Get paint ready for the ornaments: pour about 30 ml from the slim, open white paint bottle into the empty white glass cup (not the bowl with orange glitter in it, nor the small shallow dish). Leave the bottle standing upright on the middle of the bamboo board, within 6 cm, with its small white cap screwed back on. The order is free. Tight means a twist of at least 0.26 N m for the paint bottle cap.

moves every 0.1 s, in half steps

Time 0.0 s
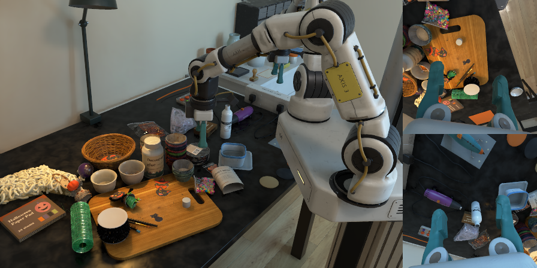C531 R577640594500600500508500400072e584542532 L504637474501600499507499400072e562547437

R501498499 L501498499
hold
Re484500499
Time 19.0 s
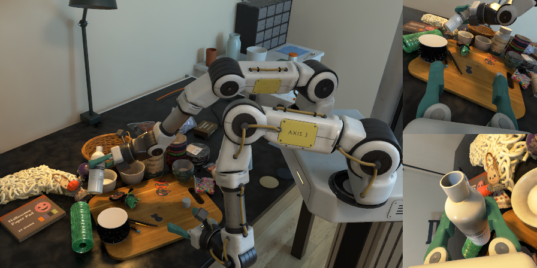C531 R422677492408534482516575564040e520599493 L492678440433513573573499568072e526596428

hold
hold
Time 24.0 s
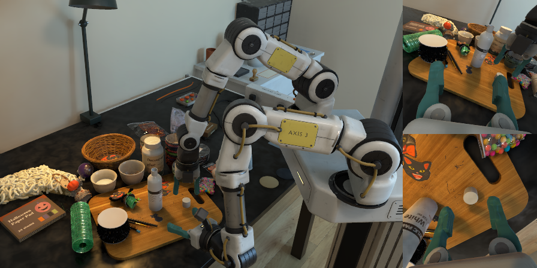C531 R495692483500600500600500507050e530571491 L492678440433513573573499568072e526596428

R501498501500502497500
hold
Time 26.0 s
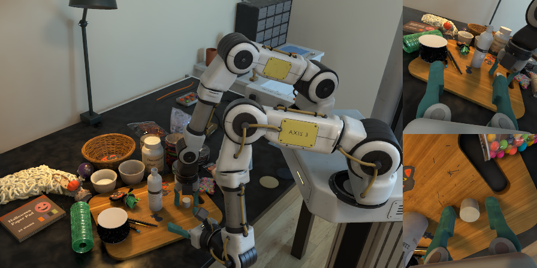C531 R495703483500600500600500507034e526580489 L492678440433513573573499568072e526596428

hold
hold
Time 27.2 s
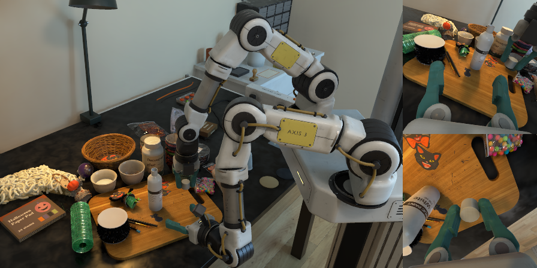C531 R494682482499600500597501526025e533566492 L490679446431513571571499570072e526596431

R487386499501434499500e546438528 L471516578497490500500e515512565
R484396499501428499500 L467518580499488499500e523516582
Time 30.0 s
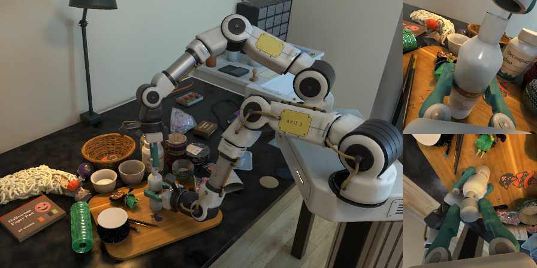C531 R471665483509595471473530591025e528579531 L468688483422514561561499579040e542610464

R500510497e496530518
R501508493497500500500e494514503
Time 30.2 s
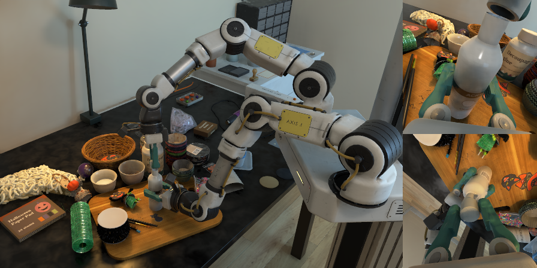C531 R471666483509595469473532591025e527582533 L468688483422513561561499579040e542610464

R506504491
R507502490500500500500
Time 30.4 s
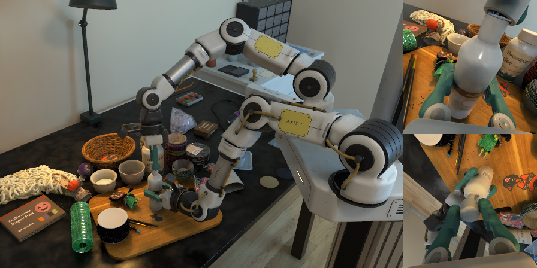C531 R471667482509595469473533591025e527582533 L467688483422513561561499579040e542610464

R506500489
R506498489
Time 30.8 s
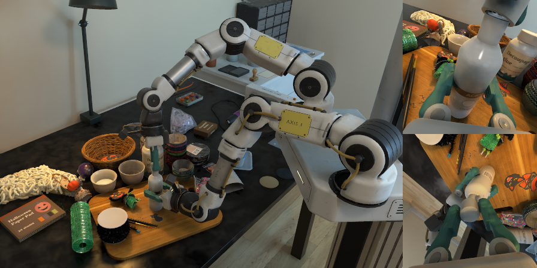C531 R472667481509595470473532591025e527582532 L468688483421513561561499579040e541610464

R504498496523500505500
R501500496531498508500
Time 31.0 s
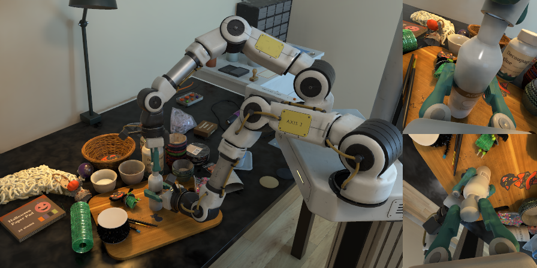C531 R472667481506598479472522594025e527580529 L468688483421513561561499579040e542610464

R501502496533498510500
R501504499530500510500
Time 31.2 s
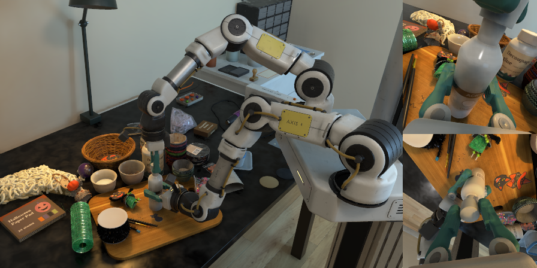C531 R472668481503599490471510595025e526577524 L468688483422513561561499579040e542610464

R503506500524500507500
R501510501517500505500
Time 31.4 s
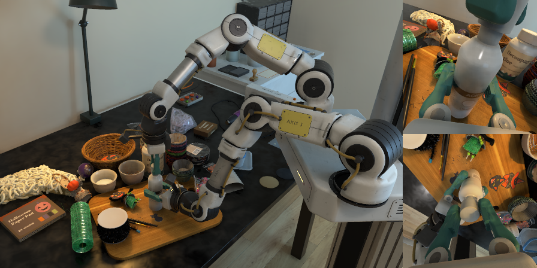C531 R472668481501600498471502596025e526576520 L468688483422513561561499579040e542610464

R501512501
R503510500
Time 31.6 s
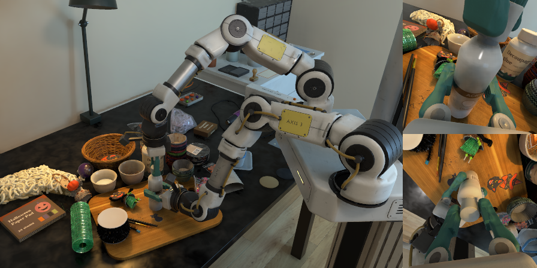C531 R471670481500600500471500596025e526576519 L468688483422514561561499579040e542610464

R503504500
hold
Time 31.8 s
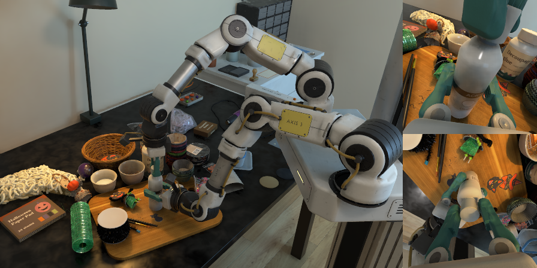C531 R471670481500600500471500596025e525576518 L468688483422514561561500579040e542610464

hold
hold
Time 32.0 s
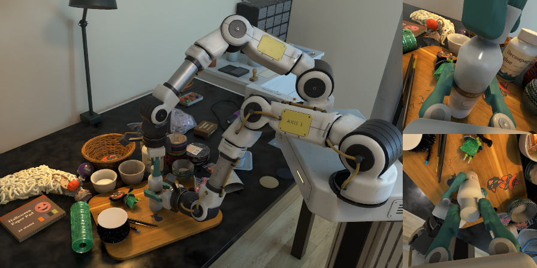C531 R471670481500600500471500596025e525576518 L468688483422514561561499579040e542610464

hold
hold
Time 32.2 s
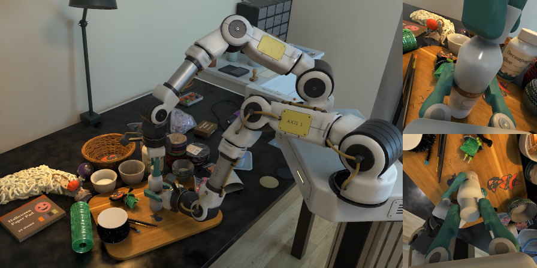C531 R471670481500600500471500596025e525576518 L468688483422514561561499579040e542610464

R503502500500546500500
R501504499500590500500e503488469
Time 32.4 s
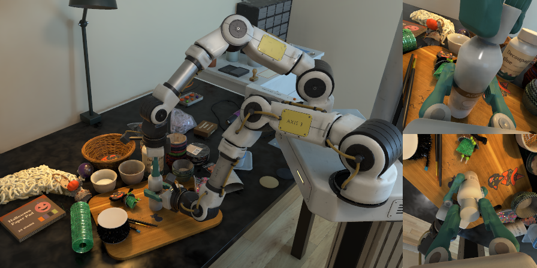C531 R472670481500600500493500600025e525575518 L468688483422514561561500579040e542610464

R501502499500608500500e504486462
R503502497500612500500
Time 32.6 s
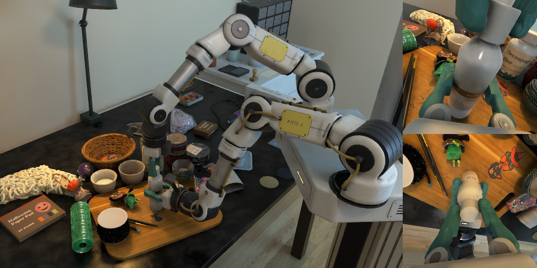C531 R472670481500600500532500595025e526573514 L468688483422514561561499579040e542610464

R501502499500612500500
R501502499500612500500
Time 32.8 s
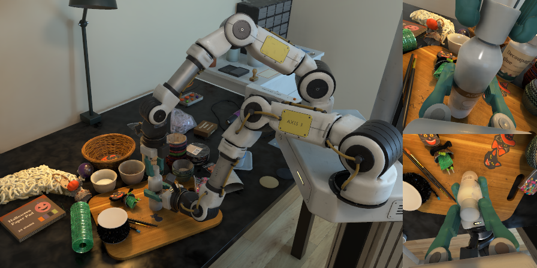C531 R472670480500600500567500574025e527572511 L468688483422514561561499579040e542610464

R501502499501612499500
R503502497501612499500
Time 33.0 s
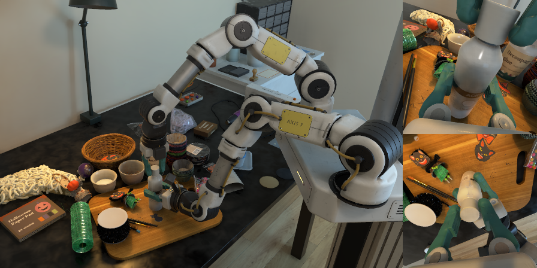C531 R471670480500600500591500541025e527571508 L468688483422514561561499579040e542610464

R501502499500612500500
R501502499500612500500
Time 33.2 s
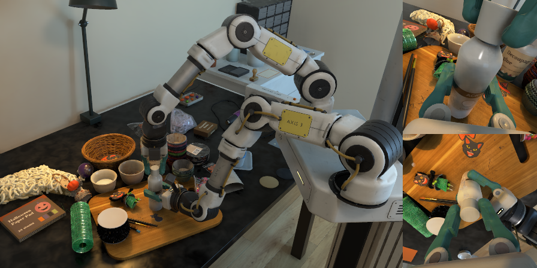C531 R471670480500600500600500502025e528570505 L468688483422514561561499579040e542610464

R501502499500612500500
R501502499501612499500
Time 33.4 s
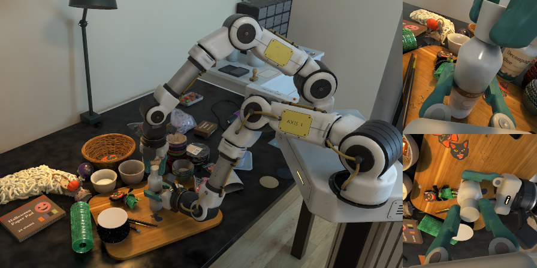C531 R471671480500600500592500462025e528570502 L467688483422514561561499579040e542610464

R501502499499612499500
R501504499500610500500
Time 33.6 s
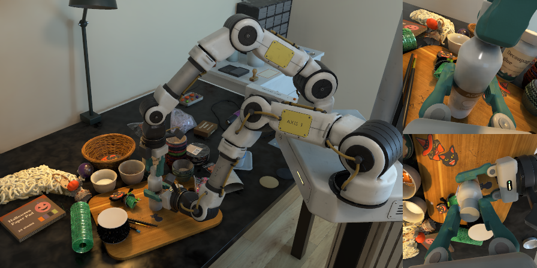C531 R470671480500600500570500428025e529569499 L467688483422514561561499579040e542610464

R503504500500610500500
R503504500500612500500
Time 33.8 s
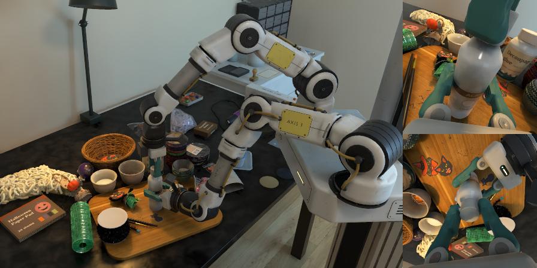C531 R470671480500600500546500411025e530569496 L467688483422514561561499579040e542610464

R503504500499614499500
R503504500499612499500
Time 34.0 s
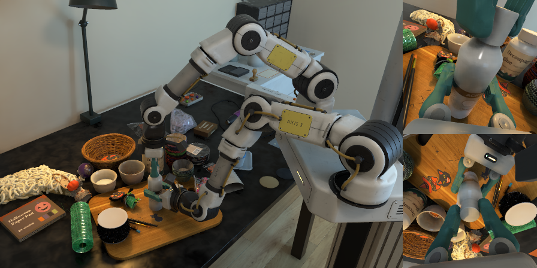C531 R470671480500600500495500400025e530569494 L467688483422514561561499579040e542610464

R503504500500610500500
R503502500500610500500 L501498499
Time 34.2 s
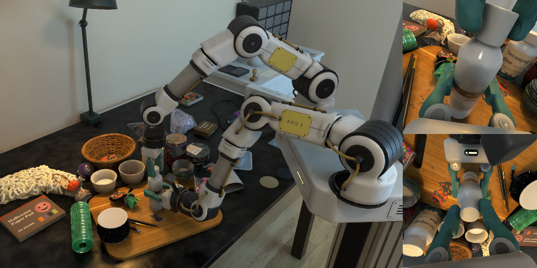C531 R470671480500600500457500410025e531569491 L468688483422514561561499579040e542610464

R503502500500612500500
R503502500500612500500
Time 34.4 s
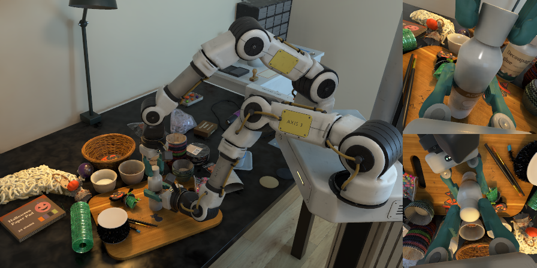C531 R470671481500600500424500434025e531570488 L467688483422514561561499579040e542610464

R503502500500612500500
R504502501500612500500
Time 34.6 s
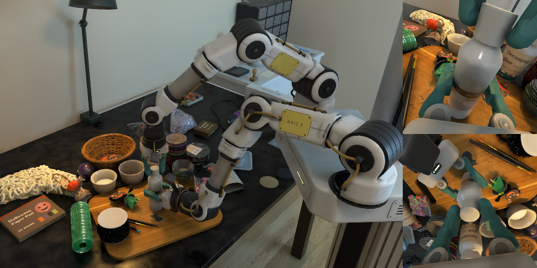C531 R470671481500600500405500470025e532570485 L467688483422514561561499579040e542610464

R504502501500610500500
R504502501500612500500
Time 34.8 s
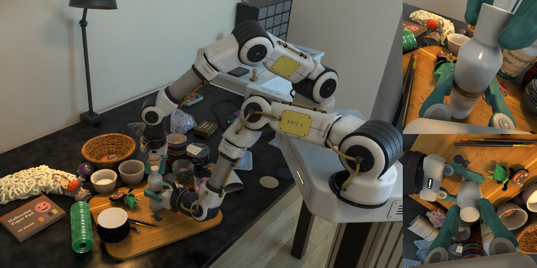C531 R470671481500600499400500500025e533571483 L468688483422514561561500579040e542610464

R504502499501612499500
R504502499501612499500
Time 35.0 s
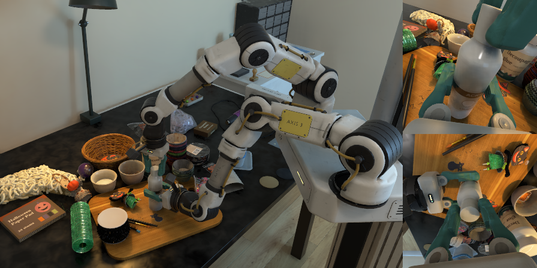C531 R471671481500600500413500548025e534572480 L468688483422513561561499579040e542610464

R504502499501612499500
R506502500500612500500
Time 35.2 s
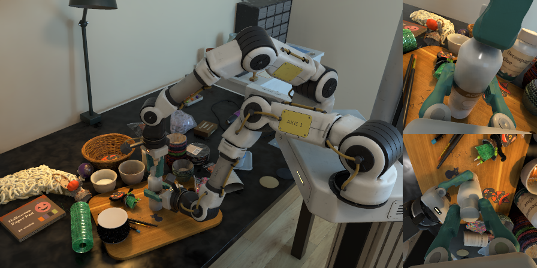C531 R471671481500600500439500579025e535573477 L468688483422513561561499579040e542610464

R504502499500610500500
R504502499501606499500
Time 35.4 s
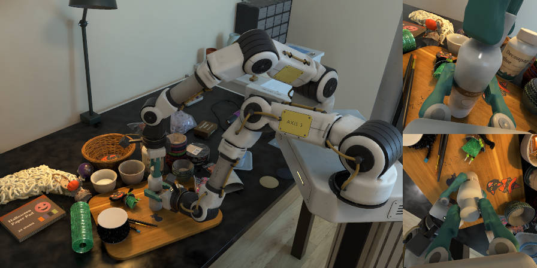C531 R471671481500600500474500596025e535574475 L468688483422513562562499578039e542611464

R504502499501570499500
hold
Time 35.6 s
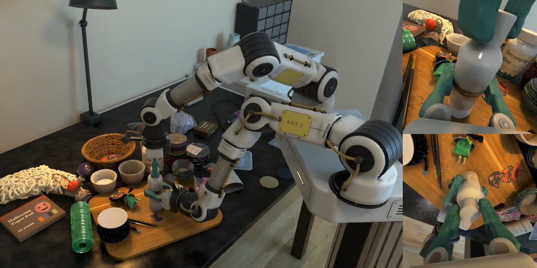C531 R472671481500600500493500600025e536575473 L468688483423513562562499578039e541611464

R503500500500508500500
hold
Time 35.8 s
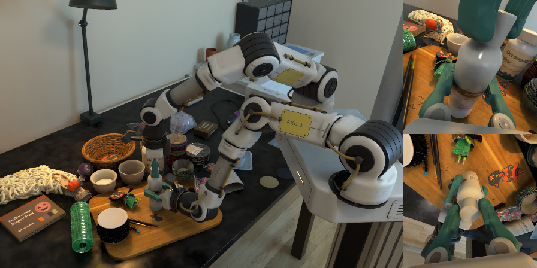C531 R472671481500600500494500600025e536575473 L468688483422514562562499578039e542611464

hold
hold
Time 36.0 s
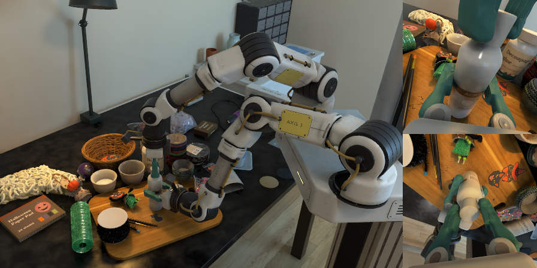C531 R472671481500600500494500600025e536575473 L468688483422514562562499578039e542610464

hold
R501500499500504500525 L501498499500496500532
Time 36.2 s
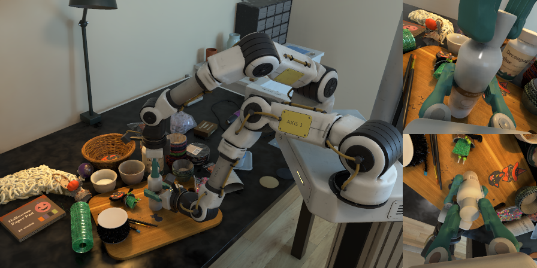C531 R472671481500600500494500600025e536575473 L468688483422514562562499578039e542610464

hold
hold
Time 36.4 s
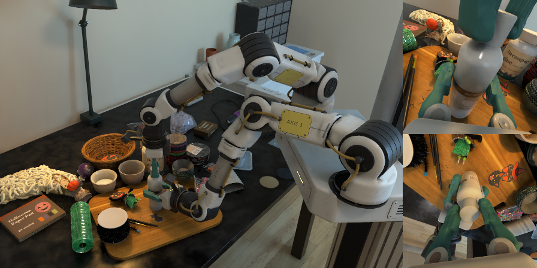C531 R471671481500600500495500600027e536575473 L467688483422514561561499579056e542610464

hold
hold
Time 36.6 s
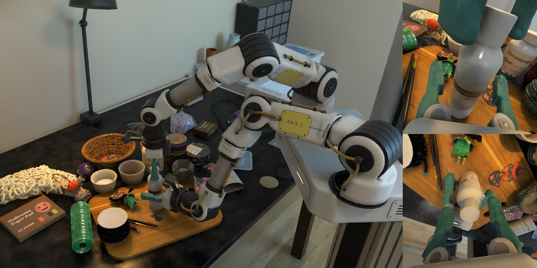C531 R471671481500600500495500600050e536576473 L467688483421514560561499579071e542610464

hold
R503498500500498500500 L504498499
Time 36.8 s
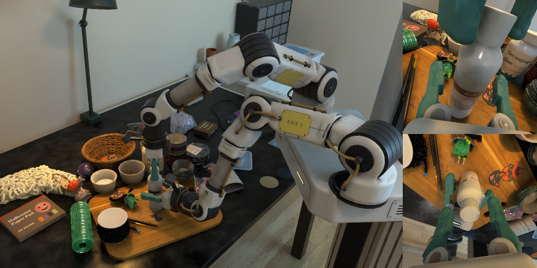C531 R471671481500600500495500600050e536576473 L468688483421514560561499579071e542610464

R503492500500486500500 L511494491
R503482500500472500500 L521490484
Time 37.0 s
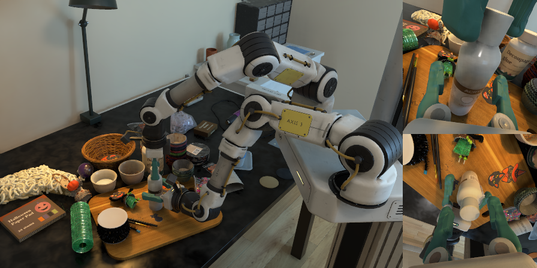C531 R471671481500600500488500599050e536575473 L469688482421514560561499579071e542610464

R503460500500450500500 L541480470
R503440500500430500500 L556472457
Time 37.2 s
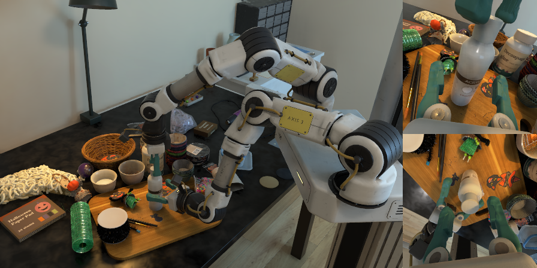C531 R471666481500600500468500595050e537572474 L474686478421514560561499580071e542607465

R503428500500428500500 L563470453
R504428501500436500500 L559472454
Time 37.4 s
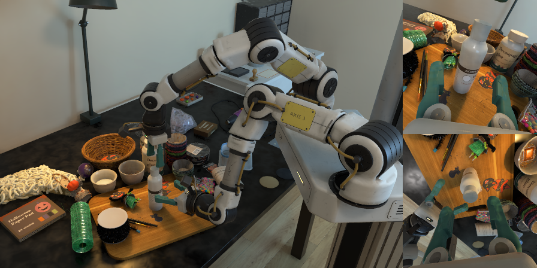C531 R471658481500600500444500583050e539568477 L480683473421514560561499580071e543604466

R501448501500458500500 L544478467
R500472500500478500500e502484518 L527486481
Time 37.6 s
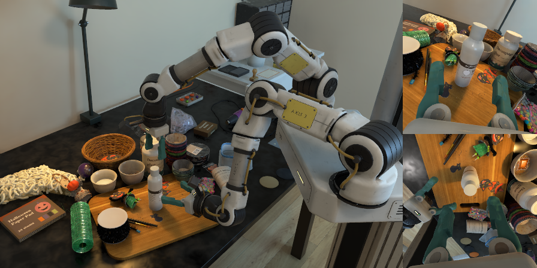C531 R471653481500600500434500575050e541564479 L485681470421514560561499580071e544601467

R500490500 L511494491
R500496500500498500500
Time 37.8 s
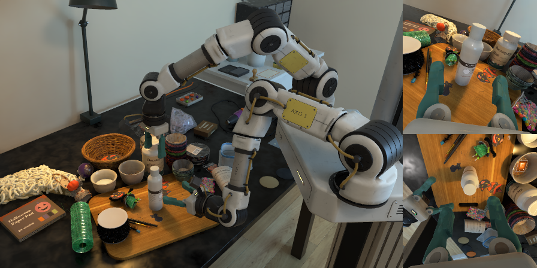C531 R471653482500600500432500573050e540563480 L485680470421514560561499580071e544601467

hold
hold
